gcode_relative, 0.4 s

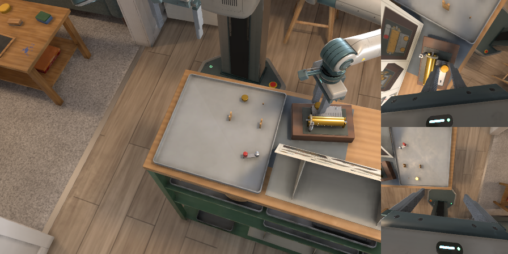R 442 11 1185, 0 0 -100, 0 -100 0, 128. L 405 477 941, 0 0 -100, -75 -66 0, 34. Camera 1069 470 1955, -37 -31 -87, -43 89 -14

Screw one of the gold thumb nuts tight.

T2 G91 G1 X0.9 Y-0.3 Z-0.2 A0.1 B0.0 C43.6 S34.4
